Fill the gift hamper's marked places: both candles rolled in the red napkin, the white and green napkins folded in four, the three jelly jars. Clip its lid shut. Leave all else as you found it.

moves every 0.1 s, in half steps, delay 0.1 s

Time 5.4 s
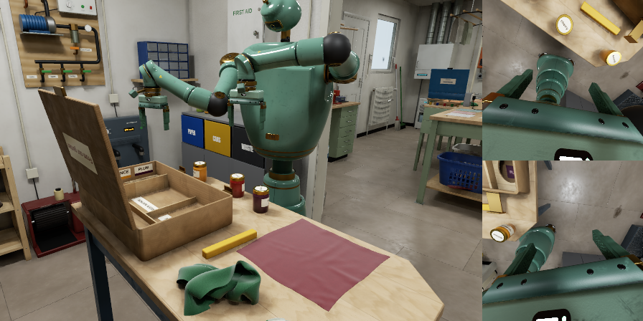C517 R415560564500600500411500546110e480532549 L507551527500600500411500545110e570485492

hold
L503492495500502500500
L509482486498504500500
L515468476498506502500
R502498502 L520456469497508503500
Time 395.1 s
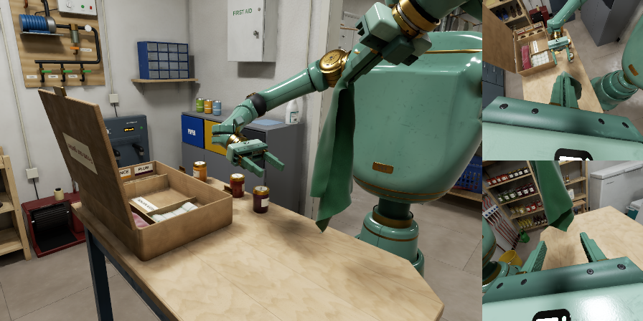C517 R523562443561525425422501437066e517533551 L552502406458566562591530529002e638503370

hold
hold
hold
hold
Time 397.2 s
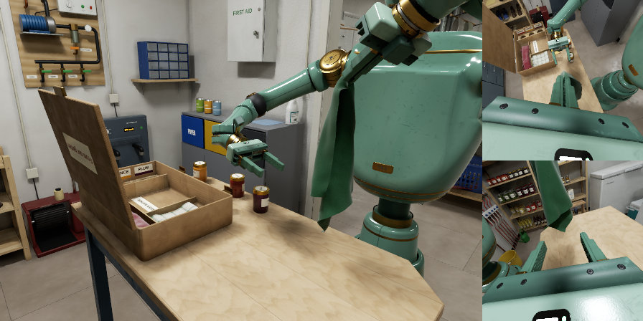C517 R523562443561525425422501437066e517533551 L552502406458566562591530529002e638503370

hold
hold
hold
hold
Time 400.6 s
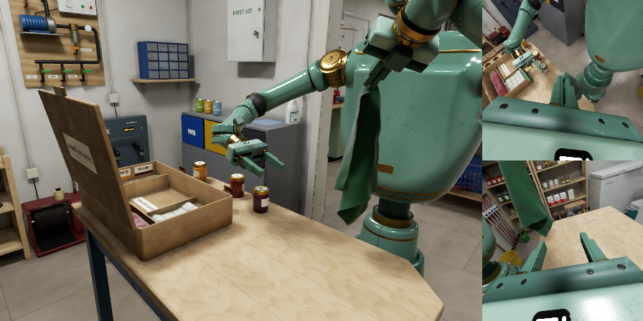C517 R523562443561525425422501437066e517533550 L568505418488566574595530488002e634510372

hold
hold
hold
hold
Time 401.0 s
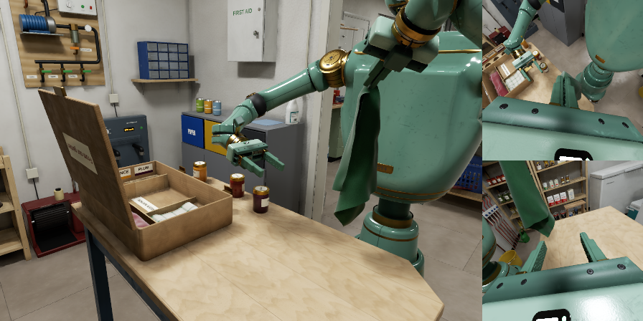C517 R523562443561525425422501437066e517533550 L568505418488566574595530489002e634510372

hold
hold
hold
hold
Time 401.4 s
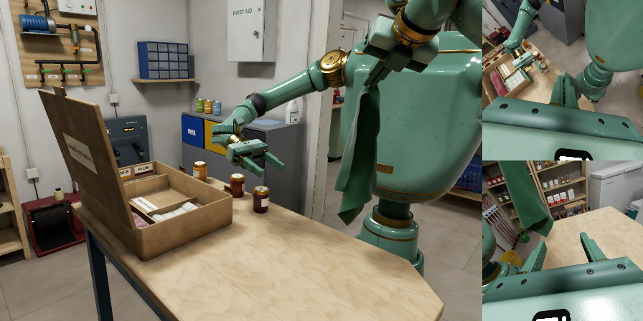C517 R523562443561525425422501437066e517533550 L568505418488566574595530489002e634510372

hold
hold
hold
hold
hold
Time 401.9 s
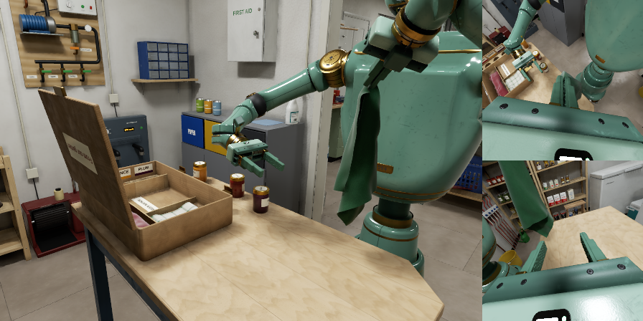C517 R523562443561525425422501437066e517533550 L568505418488566574595530489002e634510372

hold
hold
hold
hold
hold
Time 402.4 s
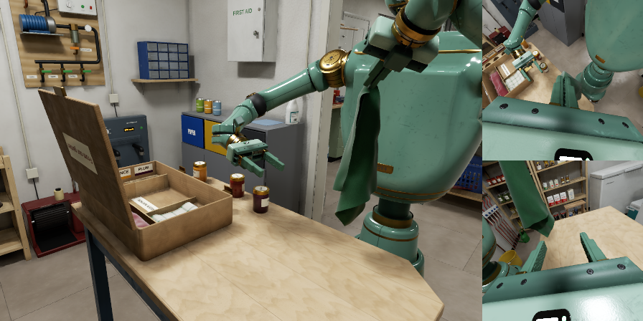C517 R523562443561525425422501437066e517533550 L568505418488566574595530489002e634510372

hold
hold
hold
hold
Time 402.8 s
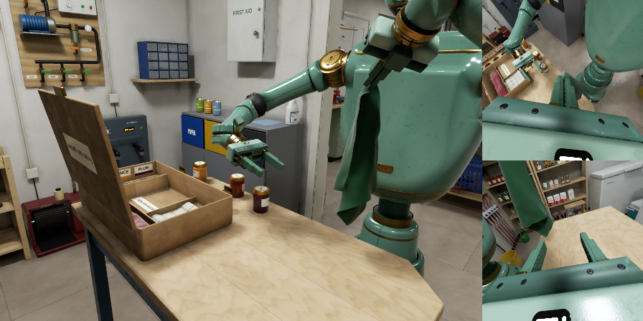C517 R523562443561525425422501437066e517533550 L568505418488566574595530489002e634510372

hold
L500498500500496500500
L498498498500492500500
L495498495500486500500
L494498493500482500500
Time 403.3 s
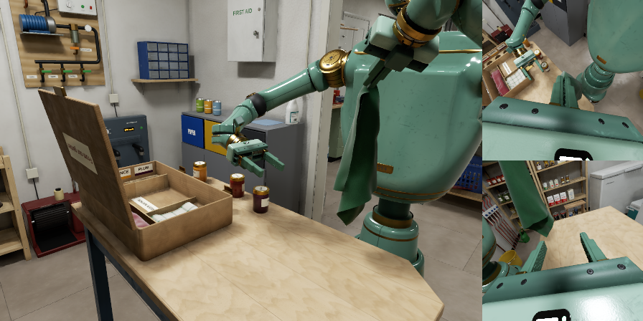C517 R523562443561525425422501437066e517533550 L568505418485566573595530492002e634511372

L492498494500478500500
L492498494500476500500
L492498494500474502500
L492500492500474502500
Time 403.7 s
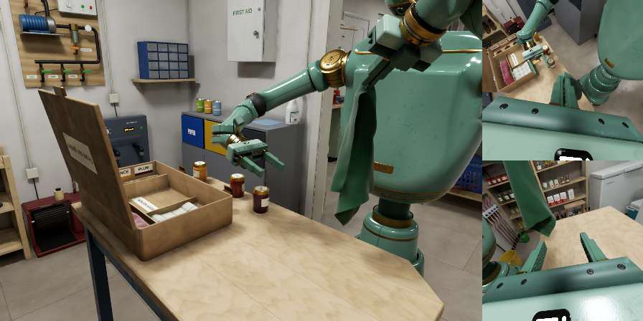C517 R523562443561525425422501437066e517533550 L566505417473566570595530508002e637512371

L492500492500474500500
L490498494500474500500
L490498494500474500500
L492498492500474500500
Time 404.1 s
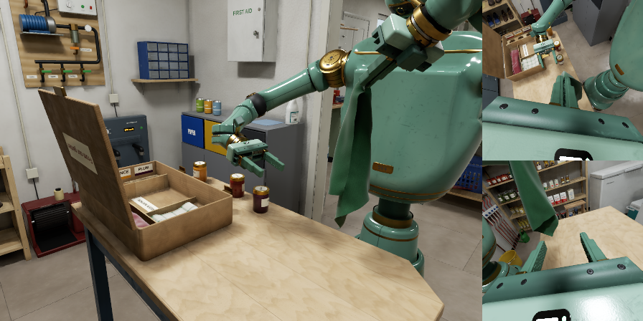C517 R523562443561525425422501437066e517533550 L564505415460566564592531526002e640514370

L492498492500474500500
L492498494500474500500
L490498494500474500500
L490498494500474502500
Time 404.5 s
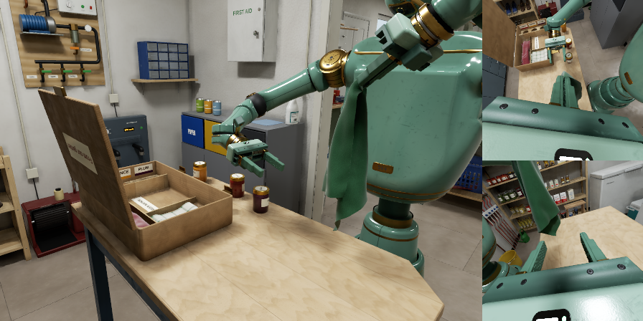C517 R523562443561525425422501437066e517533550 L562505413449566555585530542002e643514369

L490498492500474502500
L492498492500474500500
L492498492500474500500
L492498494500474500500
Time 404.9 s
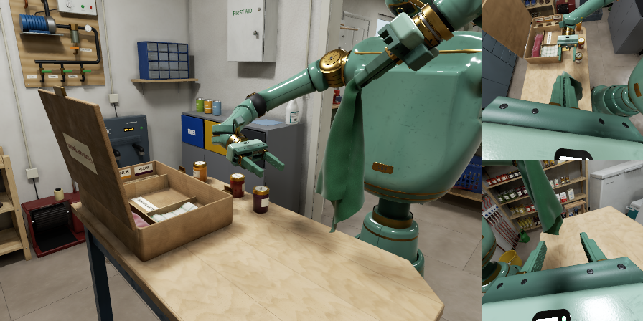C517 R523562443561525425422501437066e517533550 L559505411440566545576530558002e645514369

L490498494500474500500
L490498492500474500500
L490498492500474500500e498498500
L492498492500474500500
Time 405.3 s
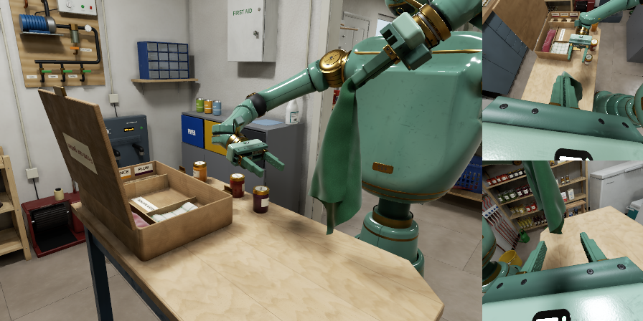C517 R523562443561525425422501437066e517533550 L557504410432566532564530571002e646512368

L492498494500474500500
L492498494500474500500
L490496492498474500500
L490498492498476500500
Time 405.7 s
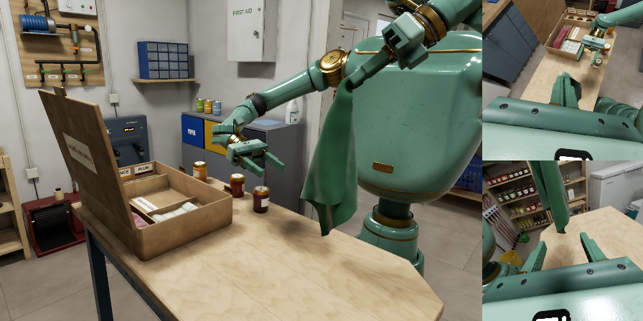C517 R523562443561525425422501437066e517533550 L555504408427566519549530582002e646511368

L490498494500476502500
L492498494500474502500
L492498494500474500500
L492498494500474500500
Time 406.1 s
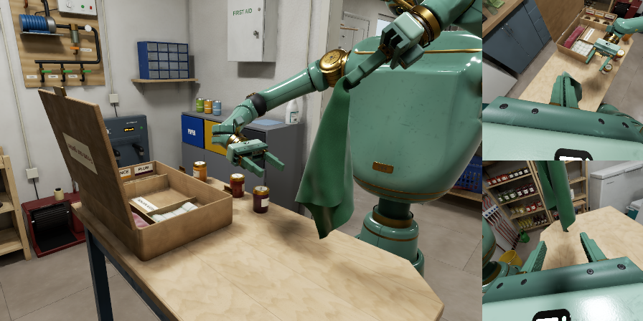C517 R523562443561525425422501437066e517533550 L553504406425566505533531589002e644508368

L492498494500476500500
L492498494500480500500
L495498497500484500500
L497498497500488500500
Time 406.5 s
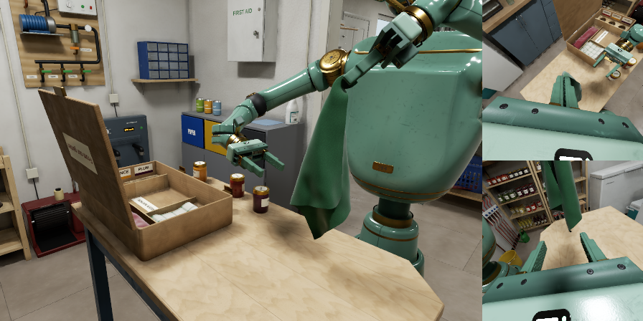C517 R523562443561525425422501437066e517533550 L551504405425566494518530594002e641504368

hold
L500498500500498500500
hold
hold
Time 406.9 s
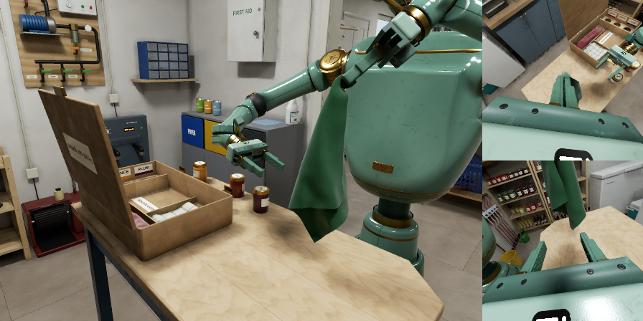C517 R523562443561525425422501437066e517533550 L551504405425566490515530594002e640502369

hold
L502500500
hold
hold
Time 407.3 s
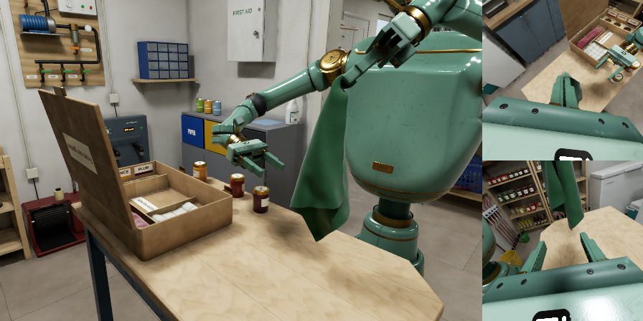C517 R523562443561525425422501437066e517533550 L551504404425566490515530594002e640502369

hold
hold
hold
hold
hold
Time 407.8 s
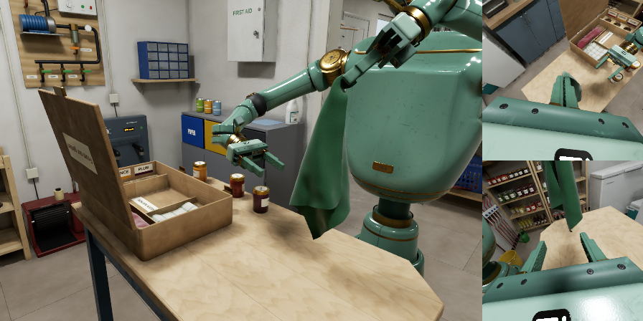C517 R523562443561525425422501437066e517533550 L551504404425566491515530594002e640502369

hold
hold
hold
hold
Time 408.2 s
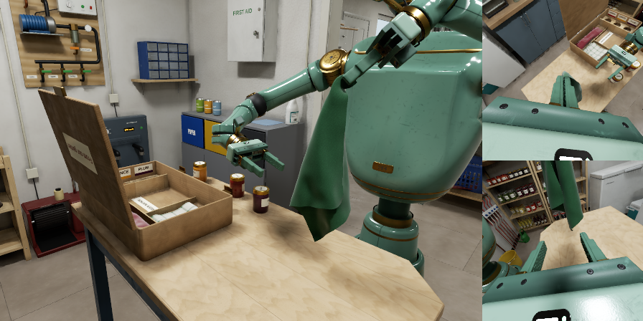C517 R523562443561525425422501437066e517533550 L551504404425566490515530594002e640502369

hold
hold
hold
hold
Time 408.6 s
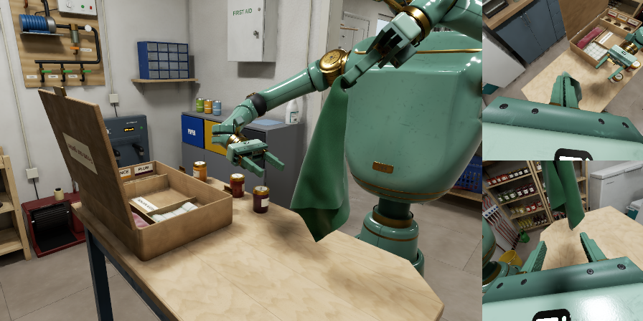C517 R523562443561525425422501437066e517533550 L551504404425566490515530594002e640502369

hold
hold
hold
hold
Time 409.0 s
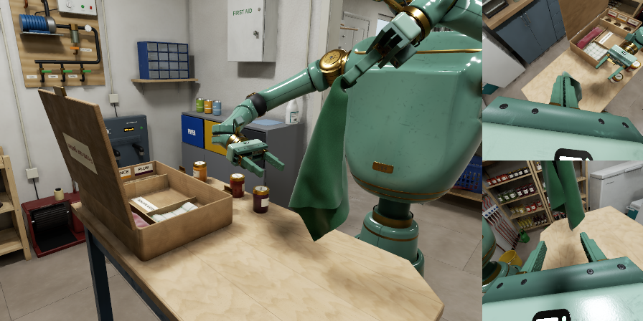C517 R523562443561525425422501437066e517533550 L551504404425566491515530594002e640502369

hold
hold
hold
hold
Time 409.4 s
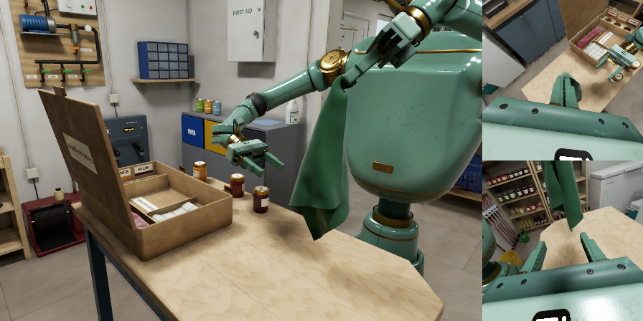C517 R523562443561525425422501437066e517533550 L551504404425566491515530594002e640502369

hold
L500498502500502500500
L502498502500506500500
L503500503500508500500
L503500503500510500500
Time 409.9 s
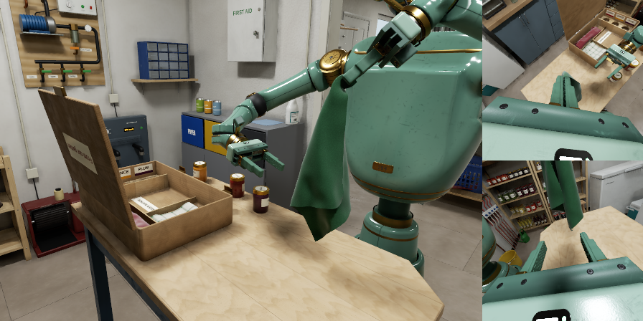C517 R523562443561525425422501437066e517533550 L551504405425566493517530594002e641502369

L503498503500514500500
L503498503500516500500
L503500505500516502500
L503500505500516502500
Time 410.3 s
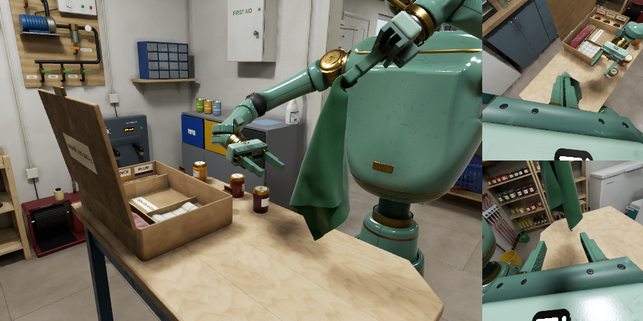C517 R523562443561525425422501437066e517533550 L551504405425566500527530591002e642504368

L503498503500516500500
L503498503500516500500
L503500505500516500500e500516502
L503500505500516500500
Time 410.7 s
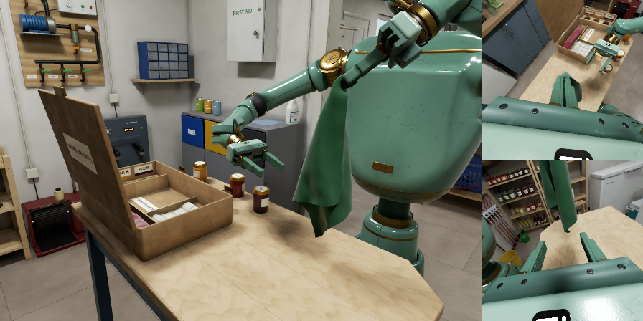C517 R523562443561525425422501437066e517533550 L552504406425566509537531588002e643507368

L503500503500516500500
L503498503500516500500
L505498503500516500500
L503498505500516500500
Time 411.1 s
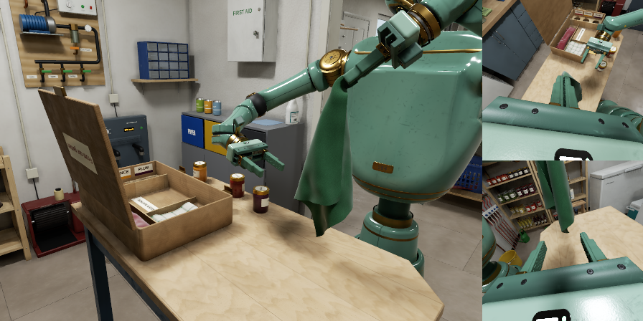C517 R523562443561525425422501437066e517533550 L552504407427566518547531583002e644510368

L503500505500516500500
L503500505500516500500
L503498503500516500500
L503498503500516500500
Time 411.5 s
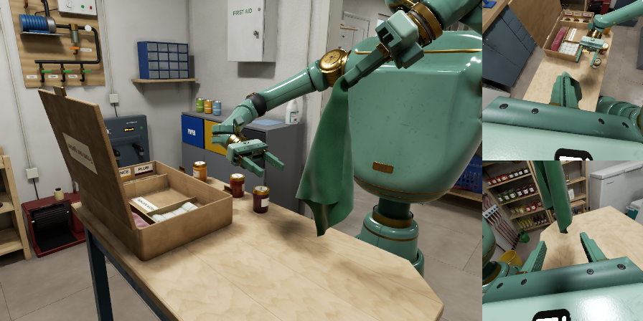C517 R523562443561525425422501437066e517533550 L553504408429566526556531577002e644511368

L503498505500516500500
L503500505500516500500
L503500505500514500500
L503498503500512500500
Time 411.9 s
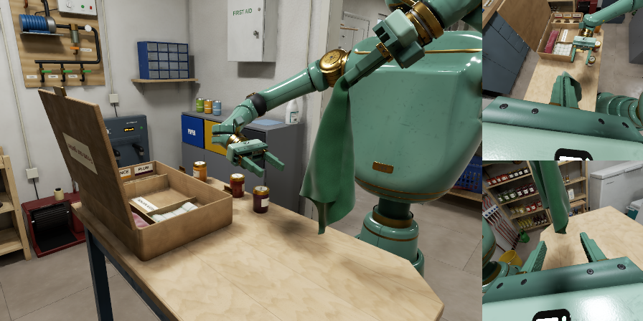C517 R523562443561525425422501437066e517533550 L553504409433566534565531570002e643512369

L502498502500510500500
L502498502500508500500
L502500502
hold
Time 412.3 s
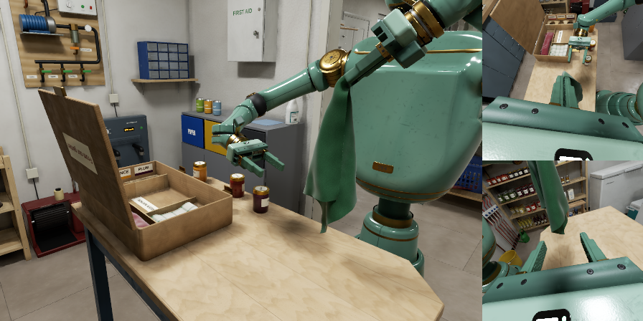C517 R523562443561525425422501437066e517533550 L554503409435566538569530565002e643512369

hold
hold
hold
hold
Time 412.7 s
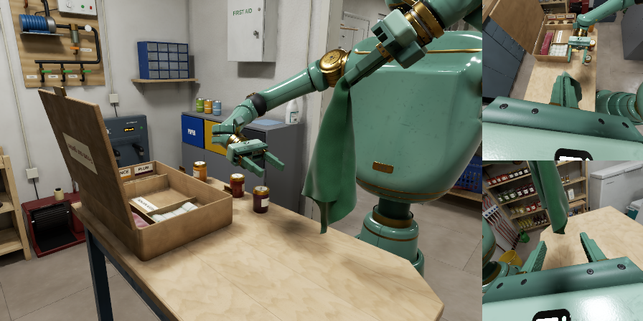C517 R523562443561525425422501437066e517533550 L554504409435566538569531565002e643512369

hold
hold
hold
hold
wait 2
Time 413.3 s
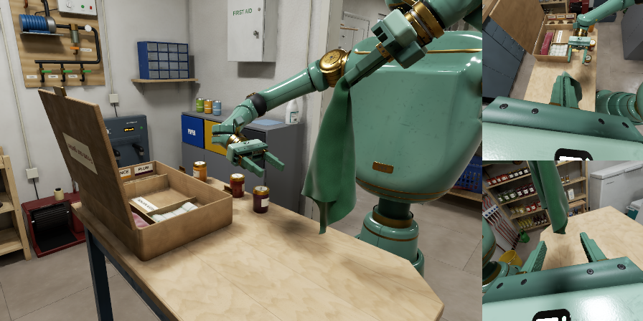C517 R523562443561525425422501437066e517533550 L554504409435566538569531565002e643512369

hold
hold
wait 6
R507492496498498500460
R514484491498496500500e501508494
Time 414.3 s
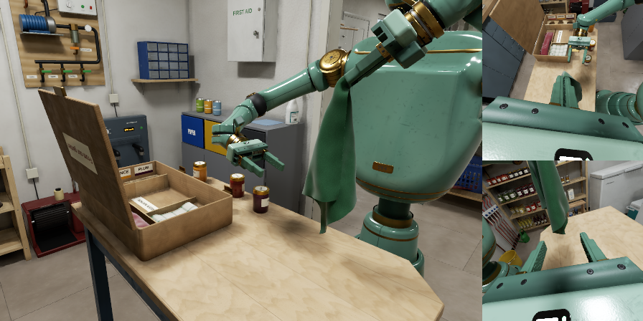C517 R523562443561525425422501437066e517533550 L554504409435566538569531565002e643512369

R523474485498494498500e502512489
R529470481497494497500e505516487
R536460478497492497500e506520480
R539456475497492497500e507522476
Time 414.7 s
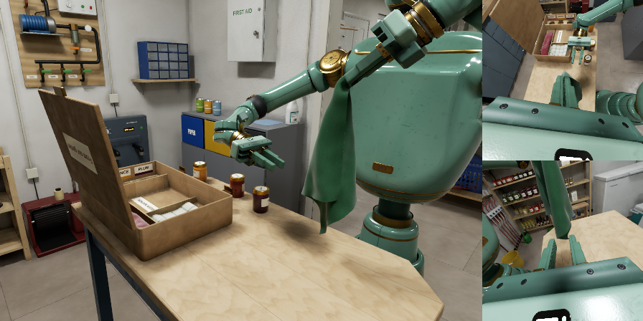C517 R527557440564523427424501434026e517535548 L554504409435566538569530565002e643512369

R541454472497490497500e502514471
R539454473495490497500
R541454472495490497500
R543456472495490497500
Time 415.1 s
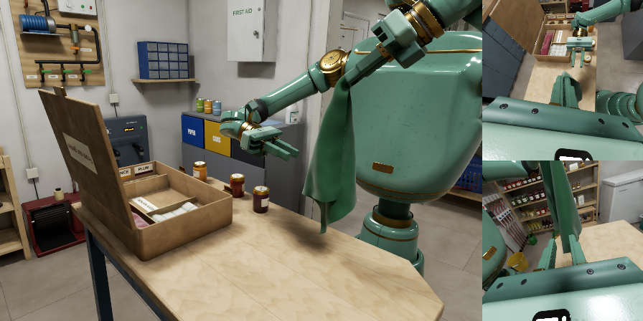C517 R536548435569520431429501430026e518538543 L554504409435566538569531565002e643512369

R541454472495490497500
R539454475497490497500
R536458478497492497500
R533464480495492497500
